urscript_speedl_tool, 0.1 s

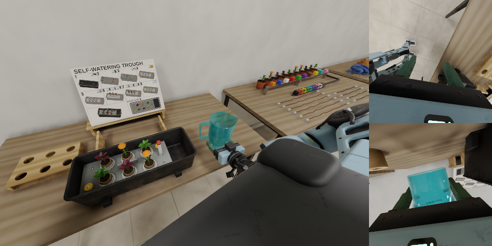R 157 491 426, -35 24 91, -93 0 -36, 85. L -432 350 -35, -1 100 0, -51 0 86, 69. Base. Head -32 41. Camera 1413, 0 66 75, 100 0 0

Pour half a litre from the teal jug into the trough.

speedl(in_tool([0.025, 0.054, -0.072, -0.46, 0.05, -0.15]), a=5) # right
rq_move(81) # right
speedl(in_tool([0.000, 0.000, 0.000, 0.00, 0.00, 0.00]), a=5) # left
rq_move(94) # left
set_base([0.000, 0.000, 0.00])
set_head([0.00, 0.00])
